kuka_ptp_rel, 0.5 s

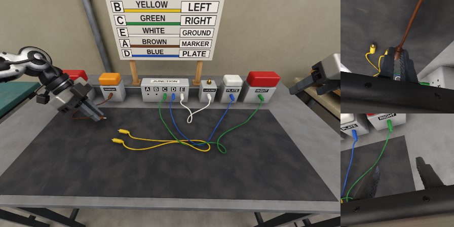R joints 124 83 -108 116 -97 77 34, 449 -384 172, 50 -1 -86, -2 -100 0, 66. L joints 101 60 -110 90 -55 70 -75, 463 248 59, -5 -50 -87, 99 -11 0, 11. Torso joints 349. Base. Head 0 43. Camera 123 0 386, 73 0 -68, 0 -100 0

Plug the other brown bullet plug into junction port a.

R: PTP_REL {A1 -0.15, A2 0.07, A3 -0.11, A4 0.11, A5 -0.17, A6 -0.20, A7 0.07}
L: PTP_REL {A1 2.01, A2 -0.56, A3 -1.65, A4 9.02, A5 -7.71, A6 -13.06, A7 27.37}
L: GRIP(0.0)
SET_torso({t1 1.5})
